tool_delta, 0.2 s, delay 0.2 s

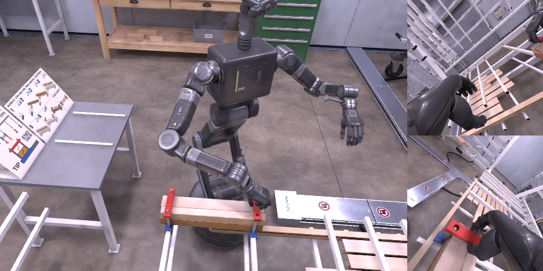R 248 1053 765, 0 100 1, 100 0 -9, 23, tips 15 25 124, 24 63 125, 6 64 125, -10 43 56, -22 42 51. L 663 912 1022, 0 94 -34, 3 34 94, 60, tips 15 -9 124, 21 -84 125, 4 -84 125, -12 -85 122, -27 -87 109. Base. Camera 1261, 2 66 75, 100 -2 0

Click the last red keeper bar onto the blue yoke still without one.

R500499518500500500485t502513497i499493498m500495498r500500500l501499500 L500500500 B500500500
